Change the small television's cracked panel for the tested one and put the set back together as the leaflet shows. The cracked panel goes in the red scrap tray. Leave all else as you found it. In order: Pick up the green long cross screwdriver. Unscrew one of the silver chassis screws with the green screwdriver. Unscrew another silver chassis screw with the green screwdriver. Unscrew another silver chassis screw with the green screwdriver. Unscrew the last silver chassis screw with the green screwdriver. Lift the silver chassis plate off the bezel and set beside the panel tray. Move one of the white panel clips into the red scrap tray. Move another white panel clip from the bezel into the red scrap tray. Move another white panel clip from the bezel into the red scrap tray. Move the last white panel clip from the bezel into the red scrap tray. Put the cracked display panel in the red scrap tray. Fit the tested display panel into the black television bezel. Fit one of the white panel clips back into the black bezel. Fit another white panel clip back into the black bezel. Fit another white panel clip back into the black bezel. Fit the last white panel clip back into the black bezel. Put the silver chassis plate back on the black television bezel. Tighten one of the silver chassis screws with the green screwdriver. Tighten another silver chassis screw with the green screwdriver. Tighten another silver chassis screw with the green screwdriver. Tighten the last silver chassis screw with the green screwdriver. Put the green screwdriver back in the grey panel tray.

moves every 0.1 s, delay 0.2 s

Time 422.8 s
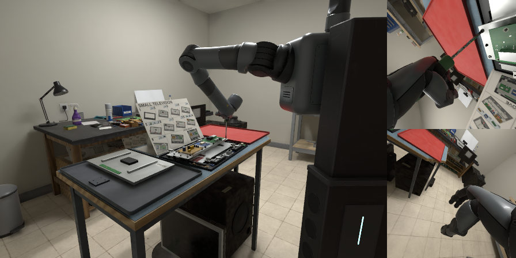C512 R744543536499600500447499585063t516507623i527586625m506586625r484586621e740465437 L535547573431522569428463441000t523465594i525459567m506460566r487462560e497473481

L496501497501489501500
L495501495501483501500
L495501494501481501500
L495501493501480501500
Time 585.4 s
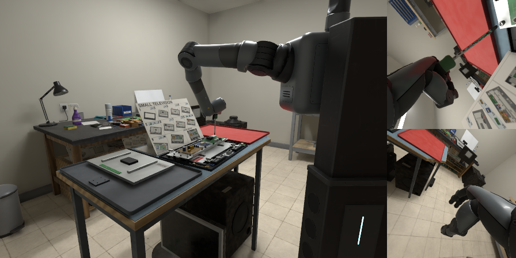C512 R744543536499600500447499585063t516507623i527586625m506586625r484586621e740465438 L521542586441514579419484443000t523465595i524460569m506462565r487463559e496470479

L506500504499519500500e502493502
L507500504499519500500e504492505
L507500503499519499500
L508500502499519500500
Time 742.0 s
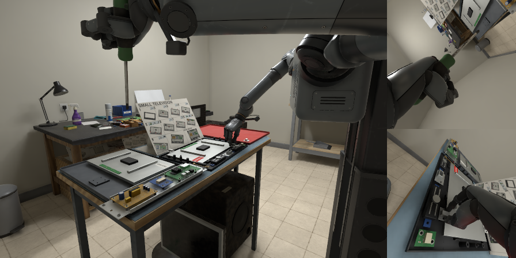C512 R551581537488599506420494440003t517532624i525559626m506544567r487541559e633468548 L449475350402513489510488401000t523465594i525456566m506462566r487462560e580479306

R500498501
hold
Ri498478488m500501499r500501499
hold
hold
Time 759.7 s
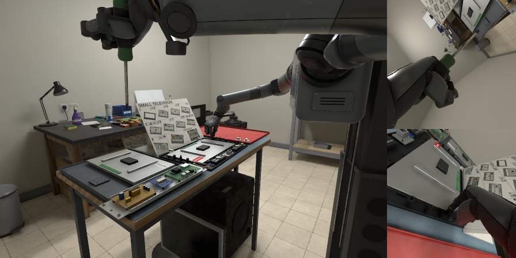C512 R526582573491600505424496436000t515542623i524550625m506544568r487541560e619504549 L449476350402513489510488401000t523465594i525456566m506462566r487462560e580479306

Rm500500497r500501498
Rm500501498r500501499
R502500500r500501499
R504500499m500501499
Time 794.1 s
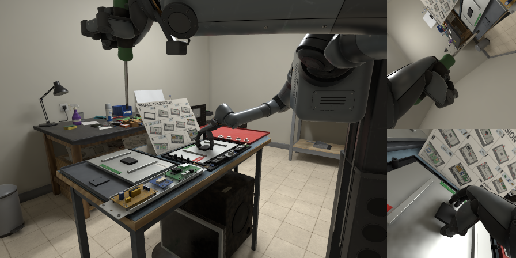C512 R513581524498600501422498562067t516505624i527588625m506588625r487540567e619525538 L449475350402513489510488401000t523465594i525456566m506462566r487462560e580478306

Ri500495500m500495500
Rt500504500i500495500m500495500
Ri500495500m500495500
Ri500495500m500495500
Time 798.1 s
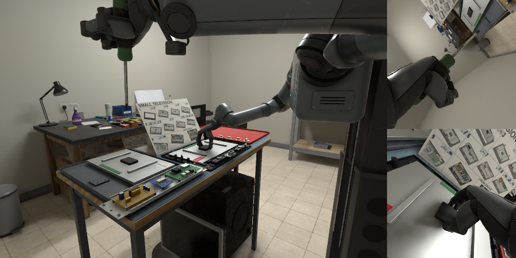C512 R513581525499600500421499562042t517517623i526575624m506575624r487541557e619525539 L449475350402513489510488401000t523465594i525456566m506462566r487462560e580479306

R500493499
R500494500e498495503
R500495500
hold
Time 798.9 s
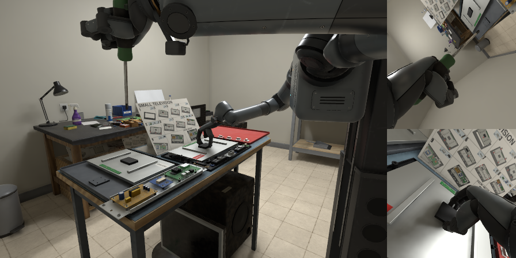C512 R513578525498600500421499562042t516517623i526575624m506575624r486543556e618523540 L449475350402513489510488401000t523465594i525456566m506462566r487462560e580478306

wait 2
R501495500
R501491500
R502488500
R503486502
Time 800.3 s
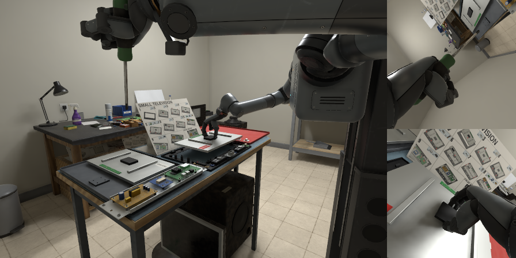C512 R522569535498600500422498563042t516517623i526575624m506575624r486543556e629513544 L449476350402513489510488401000t523464594i525456566m506462566r487462560e580478306

R527498527500503500500e524471501
R528497527e522469500
R527497527501502500500e520469499
R526498527501503500500e517472497
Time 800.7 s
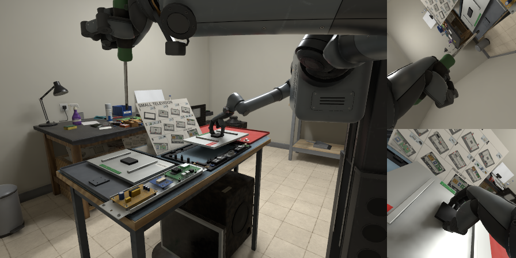C512 R533569547498600500425499566042t516517623i526575624m506575624r486543556e640501545 L449476350402513489510488401000t523464594i525456566m506462566r487462560e580479306

R525498528500503500500e515474496
R526499528500503499500e515478495
R526499528500503499500e515483494
R525497528501504500500e515487493
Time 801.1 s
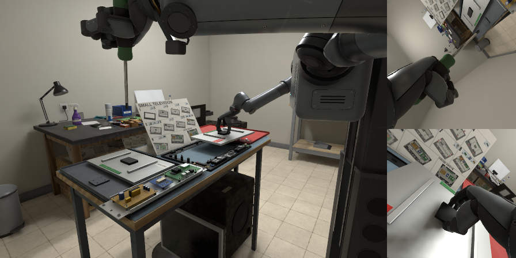C512 R544569559498600500428499569042t516517623i526575624m506575624r486543556e648489544 L449475350402513489510488401000t523464594i525456566m506462566r487462560e580478306

R526499527501506500500e515493492
R526499526500508500500
R526499526500511500500
R525498525501512500500
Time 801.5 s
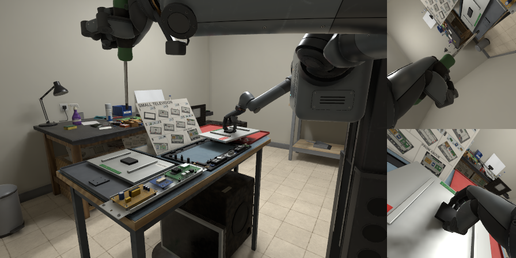C512 R556569571499600500432499573042t516517623i526575624m506575624r486543556e655484541 L449475350402513489510488401000t523464594i525456566m506462566r487462560e580478306

R516497516501508499500
R506497504
hold
R499497499500500500500
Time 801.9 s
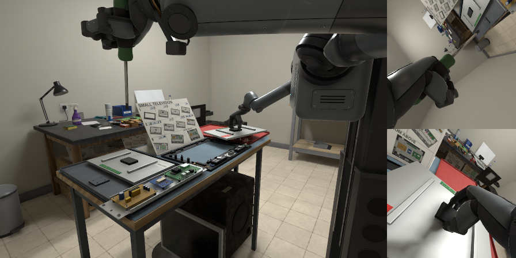C512 R566569582499600501444499583042t516517623i526575624m506575624r486543556e660485537 L449475350402513489510488401000t523464594i525456566m506462566r487462560e580478306

hold
hold
R511498513500506500500
R521498526500512500500e506502496
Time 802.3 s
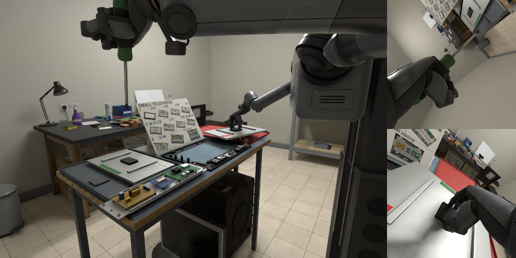C512 R566569582499600500444499583042t516517623i526575624m506575624r486543556e660485538 L449476350402513489510488401000t523464594i525456566m506462566r487462560e580478306

R525498530500515500500e504503497
R522497528501515500500e503502498
R517497525501514500500e499501501
R513499522500514500500e495503503
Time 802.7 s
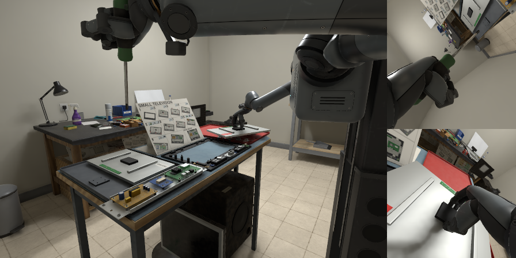C512 R573569590499600500456499590042t516517623i526575624m506575624r486543556e662486536 L449475350402513489510488401000t523464594i525456566m506462566r487462560e580478306

R507498520500515500500e491503505 Le500500499
R504500517500515500500e489504507
R502500515501514500500e489505507
R500497515501514500500
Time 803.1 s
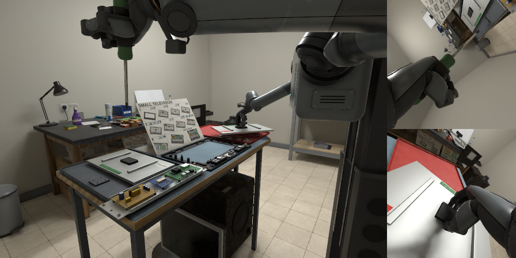C512 R579569601499600500478499597042t516517623i526575624m506575624r486543556e660487538 L449475350402513489510488401000t523464594i525456566m506462566r487462560e580478306

R502498515500515499500
R502496515500514500500t506538488
R502497515501514500500
R501498516501514500500
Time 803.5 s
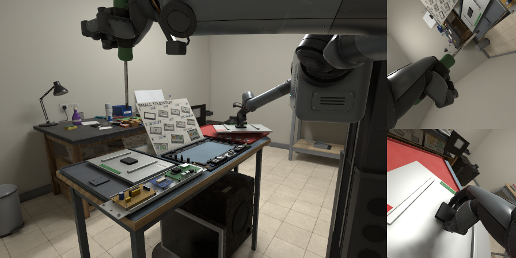C512 R579570608499600501500499600042t516517623i526575624m506575624r486543556e654490541 L449475350402513489510488401000t523464594i525456566m506462566r487462560e580479306

R500499516500514500500
R498500514500514500500
R495500513500515500500
R492500513500515500500
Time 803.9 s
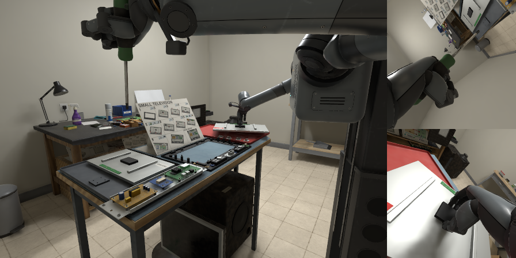C512 R580570615499600501521499598042t517517624i526575624m506575624r486543556e648494543 L449475350402513489510488401000t523464594i525456566m506462566r487462560e580479306

R490501512501514500500
R489502510501514500500
R489502510501514500500
R489501510500513500500
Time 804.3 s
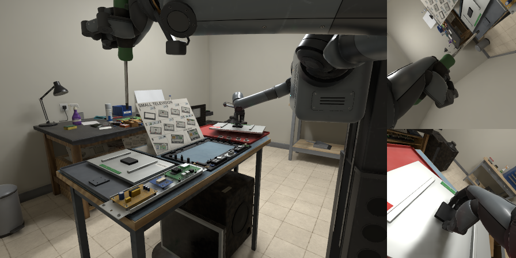C512 R577572621500600501542499591042t518517624i526575624m506575624r486543556e638502546 L449475350402513489510488401000t523464594i525456566m506462566r487462560e580479306

R491502508500510500500
R493503506501507500500
R496503503501504500500
R499501501
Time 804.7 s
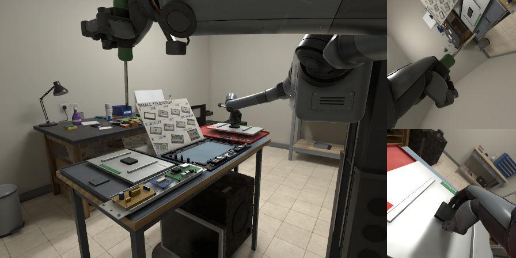C512 R572574626500600501559499581041t518517624i526575624m506574624r486543556e626509546 L449475350402513489510488401000t523464594i525456566m506462566r487462560e580479306

R500500500t503538488
hold
R500497499
hold
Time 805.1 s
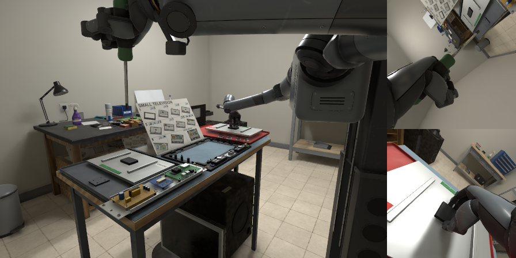C512 R571576627500600502562499579041t518517624i526575624m506574624r486543556e622511546 L449475350402513489510488401000t523464594i525456566m506462566r487462560e580479306

hold
hold
R501497499
R501496498
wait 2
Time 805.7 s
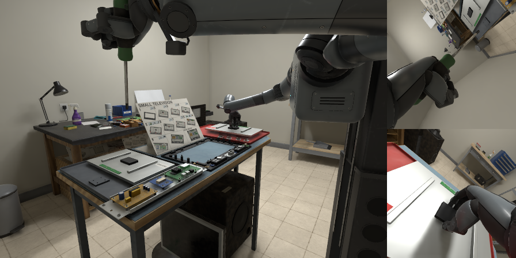C512 R571576627500600502562499579041t517517623i526575624m506575624r486543556e623511546 L449475350402513489510488401000t523465594i525456566m506462566r487462560e580479306

hold
R500499499
R500501499
R500503499
R501504499
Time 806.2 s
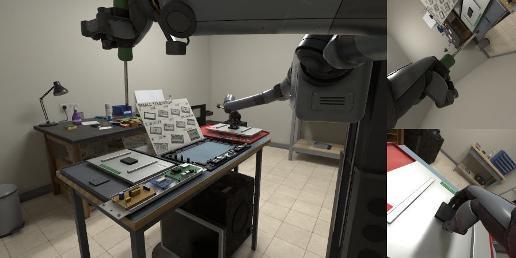C512 R571576626500600502562499579041t517517623i526575624m506575624r486543556e623511546 L449475350402513489510488401000t523464594i525456566m506462566r487462560e580479306

R501504499
R501504500
R501502500
R501501499
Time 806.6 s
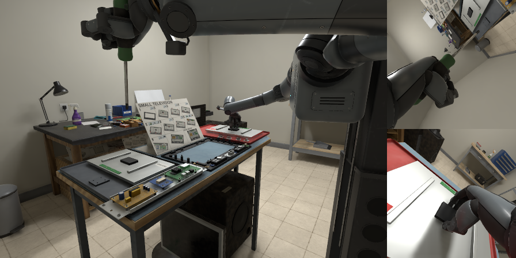C512 R571579626500600502562499579041t517517623i526575624m506575624r486543556e622512546 L449475350402513489510488401000t523464594i525456566m506462566r487462560e580479306

R501500499
R500500499
hold
hold
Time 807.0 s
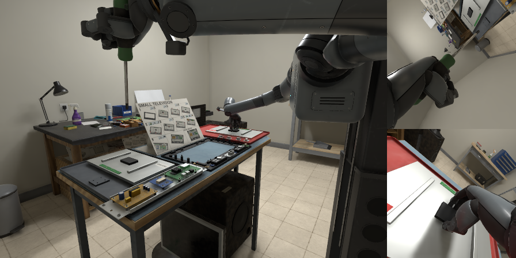C512 R571581626500600502562499579041t517517623i526575624m506575624r486543556e622513545 L449475350402513489510488401000t523464594i525456566m506462566r487462560e580479306

hold
R500500500t501520496i499490499m500491498
Rt501500500i500499500m500499500
R500500499t500499500i500501500m500501500
Rt500499500i500501500m500501500
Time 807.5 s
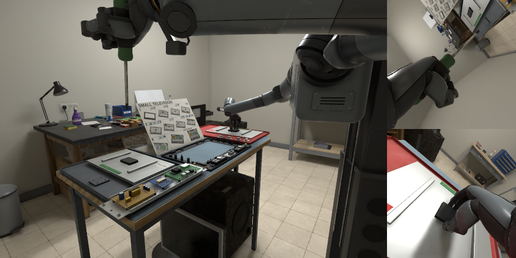C512 R571581626500600502562499579042t517516623i526575625m506575625r486543556e622513545 L449475350402513489510488401000t523465594i525456566m506462566r487462560e579479306

Rt500499500i500502500m500502500
Rt500498500i500502500m500502500
Rt500492500i501509500m500509500r500499504
Rt500488500i501513500m500513500r500497506
Rt500491500i501511500m500511500r500498507
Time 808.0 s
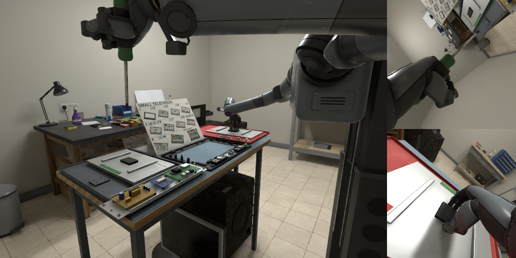C512 R571581626500600502562499579048t517514624i526578625m506578625r486543556e622513545 L449475350402513489510488401000t523465594i525456566m506462566r487462560e580479306

Rt500496500i500505500m500505500r500499506
Rr500500504
Ri500499500r500500503
hold
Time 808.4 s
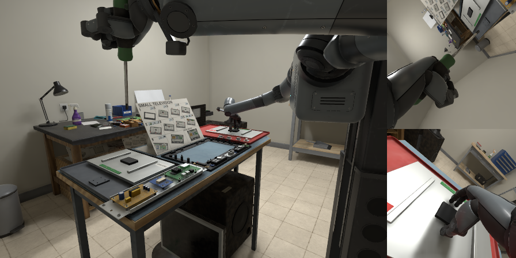C512 R571581626500600502562499579070t517504624i527590625m506590625r487540563e622513545 L449475350402513489510488401000t523465594i525456566m506462566r487462560e580479306

hold
R501498500
R501495500
R501491500e502492503
R500487500
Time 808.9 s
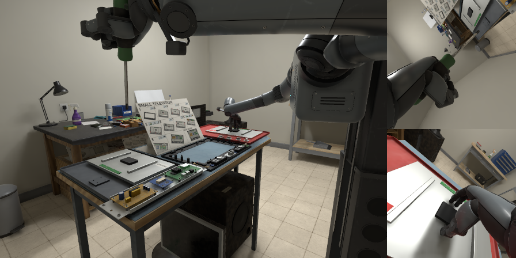C512 R571581626500600502562499579069t517504624i527589625m506590625r487540566e622513545 L449476350402513489510488401000t523465594i525456566m506462566r487462560e580479306

R499483497500499500500
R498482492499496500500
R497480486499491500500
R495479479500486500500
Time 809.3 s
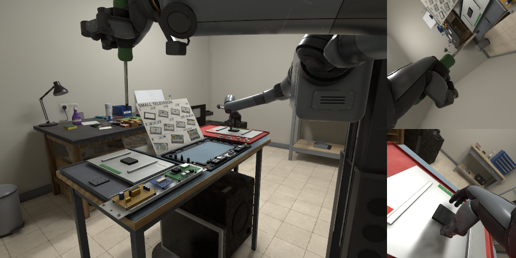C512 R571575626500600502561499579069t517504624i527589625m506590625r487540566e624509546 L449476350402513489510488401000t523465594i525456566m506462566r487462560e580479306

R493480473500483500500
R491483472499482500500
R489487471499482500500
R487493471499482500500e517482498
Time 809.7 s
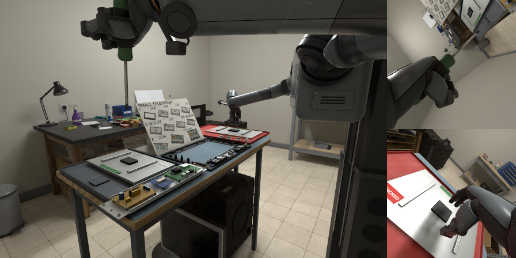C512 R569567617500600502545498589069t517504624i527589625m506590625r487540566e635502546 L449475350402513489510488401000t523465594i525456566m506462566r487462560e580479306

R486496471499482500500
R486496471499482500500
R487496471500482500500
R487497472500483501500
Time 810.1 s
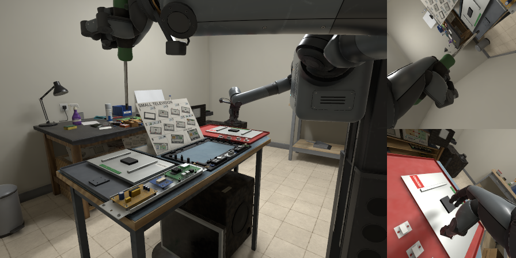C512 R564563604500600501519499598069t517504624i527589625m506590625r487540566e642495546 L449475350402513489510488401000t523465594i525456566m506462566r487462560e580479306

R488498472499483501500
R488497471499482500500e508489498
R489497471500482500500e507489498
R488497471500482500500e506492498
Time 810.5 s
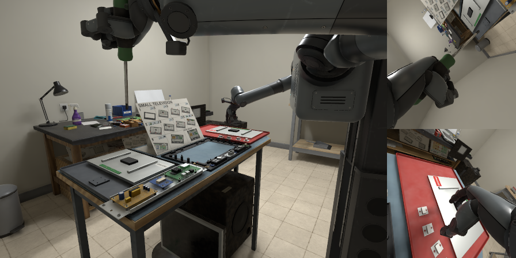C512 R558561591499600501492499600069t517504624i527589625m506590625r487540566e647491544 L449475350402513489510488401000t523465594i525456566m506462566r487462560e580479306

R487497472499482500500e505494498
R487497472499482500500e503495499
R486497472500482500500e500495500
R486498472500483500500e499496501
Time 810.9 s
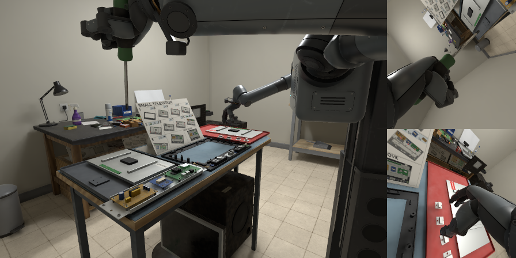C512 R553560579499600501465499594069t517504624i527589625m506590625r487540566e649487544 L449475350402513489510488401000t523465594i525456566m506462566r487462560e580479306

R484498473499483501500e497495502
R484499474499482500500
R482498473500482500500
R482500472500482500500
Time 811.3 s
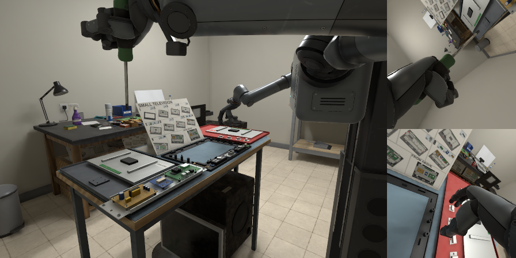C512 R546559566499600500442499581069t517504624i527589625m506590625r487540566e649485544 L449476350402513489510488401000t523465594i525456566m506462566r487462560e579479306

R482500472499482500500
R482500472499482500500
R481500472500482501500
R482500473500482501500
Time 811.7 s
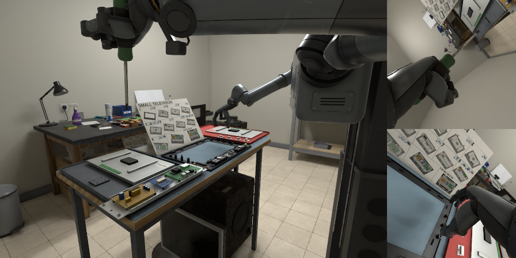C512 R539559554500600500421500562069t517504624i527589625m506590625r487540566e644483546 L449475350402513489510488401000t523465594i525456566m506462566r487462560e579479306

R482500473499483500500
R482500474499483500500
R482500474499482501500
R483500473500482501500
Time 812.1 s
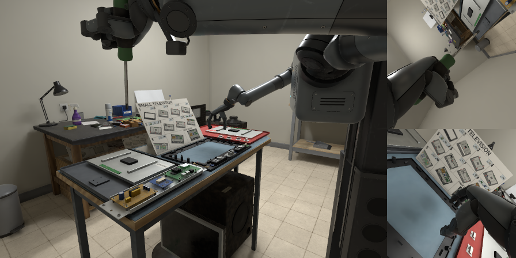C512 R531559542499600500408500539069t517504624i527589625m506590625r487540566e639486548 L449475350402513489510488401000t523465594i525456566m506462566r487462560e579479306

R482501473500482500500
R481501473500482500500
R482501474499483500500
R484500476499484500500
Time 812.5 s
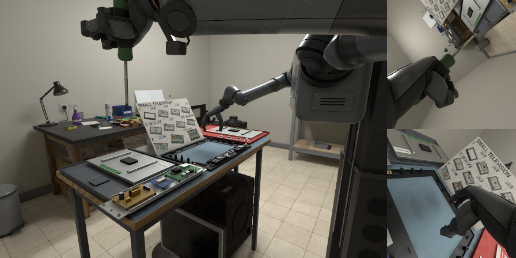C512 R523559530499600500401499512069t517504624i527589625m506590625r487540566e633493549 L449475350402513489510488401000t523465594i525456566m506462566r487462560e579479306

R487499480500487500500
R491499486500490500500
R495499492500494501500
R498499497
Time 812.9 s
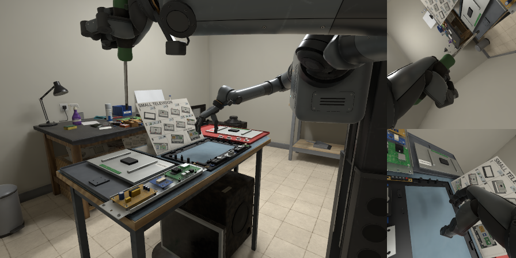C512 R515559520500600499401500488069t517504624i527589625m506590625r487540566e625498550 L449476350402513489510488401000t523465594i525456566m506462566r487462560e579479306

hold
R501500500499500500500
hold
hold
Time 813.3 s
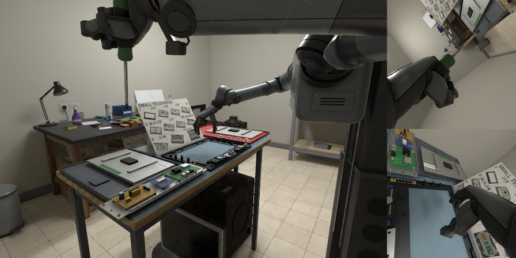C512 R514559518499600500402499483069t517504624i527589625m506590625r487540566e623499550 L449475350402513489510488401000t523465594i525456566m506462566r487462560e579479306

B500500503
B500500513
B500500528
R499500499 L501500498 B500500543
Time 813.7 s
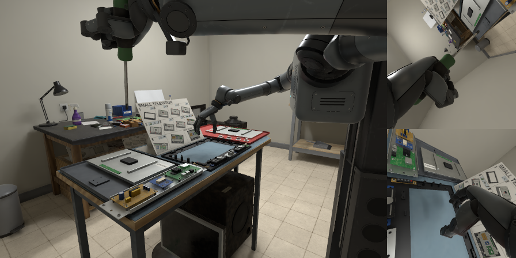C512 R514559517499600499402499482069t517504624i527589625m506590625r487540566e623499550 L449475350402513489510488401000t523465594i525456566m506462566r487462560e580479306

B500500555
R500499498 B500500564
L501500499 B500500570
R500500499 B500500573
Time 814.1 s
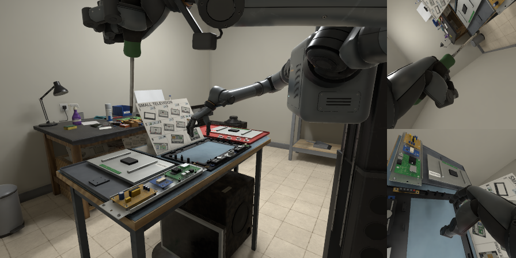C512 R503559505499600499404499471069t517504624i527589625m506590625r487540566e608500550 L458476331404513477521488403000t523465594i525456566m506462566r487462560e593479303

R500500500 L501499500 B500500573
B500500571
B500500565
B500500557
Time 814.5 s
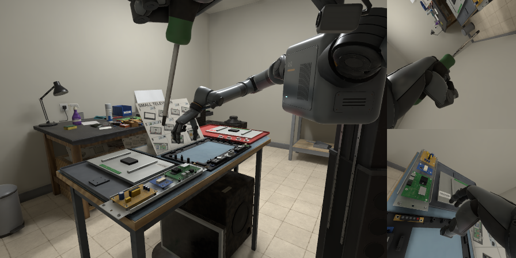C512 R487559479500600499413499451069t517504624i527589625m506590625r487540566e580500546 L482476300411513457542488410000t523465594i525456566m506462566r487462560e619480301

B500500546
L499499502 B500500533
R500500502 B500500518
L499500502
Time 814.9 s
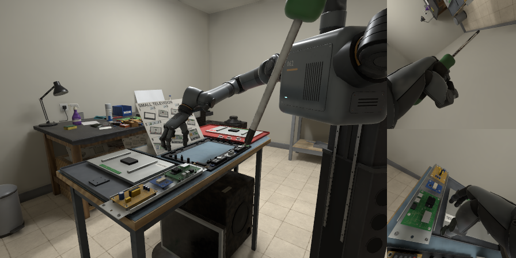C512 R479559456500600499423499436069t517504624i527589625m506590625r487540566e558500538 L505476278420513442557488419000t523465594i525456566m506462566r487462560e640480304

R500500502 L499500502
hold
hold
hold
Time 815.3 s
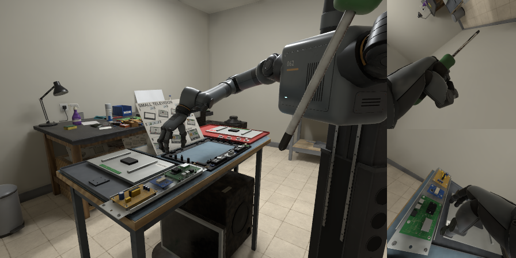C512 R478559452500600499425499434069t517504624i527589625m506590625r487540566e555499536 L510476275422513439559488420000t523465594i525456566m506462566r487462560e644479305

hold
R491501503500499500500t500503500i500497500m500497500
R481502507500498500500t500508500m500496499
R471504510500497500500t500501500i500499500m500498500
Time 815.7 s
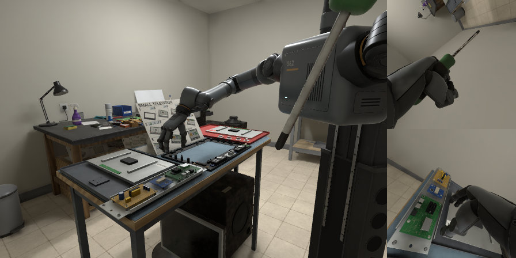C512 R478559452500600499425499434069t517504624i527589625m506590625r487540566e555499536 L509476275422513439559488420000t523465594i525456566m506462566r487462560e644479305

R464506513500497500500t500506500i500497500m500496500
R460506515500497500500t500499500i500499500m500500501
R460506516500496500500
R462506516500496500500m500501500
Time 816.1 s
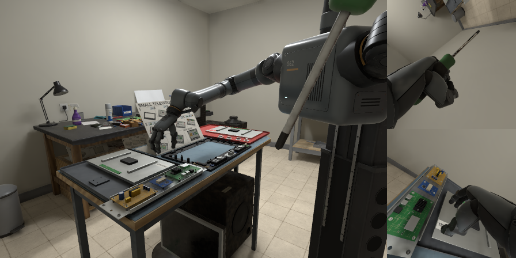C512 R466561457500600499427499431062t517508624i527587625m506586625r487540566e550501533 L509475275422513439559488420000t523465594i525456566m506462566r487462560e644479305

R462505516500497501500
R463506515500497501500
R464506514500497501500
R467507512501497501500
